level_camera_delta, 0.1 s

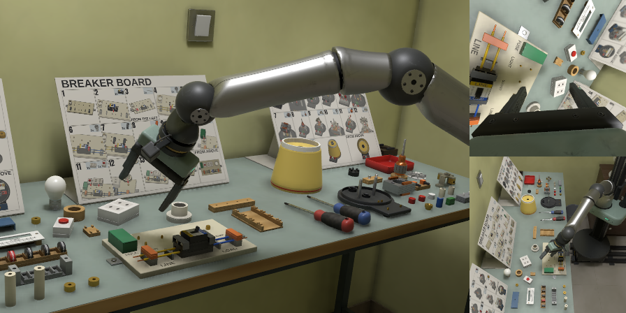R -140 386 1102, -42 85 33, -83 -50 24, 88. Camera 500, 2 27 96, 100 -9 0

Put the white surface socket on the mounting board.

R501499508491512506500
